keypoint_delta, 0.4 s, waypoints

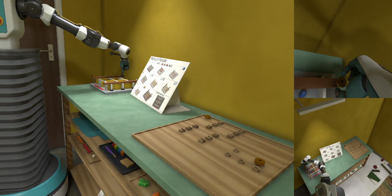R -197 253 1635, 0 100 0, -11 0 99, 21, tips 15 22 124, 15 72 126, 6 44 74, -10 40 66, -21 39 60. Base. Camera 1126, 1 27 96, 100 -5 0

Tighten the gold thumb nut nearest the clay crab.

R502499498497500511503500490t500508501i500492500m500500500r500500499l500500500 B500500500
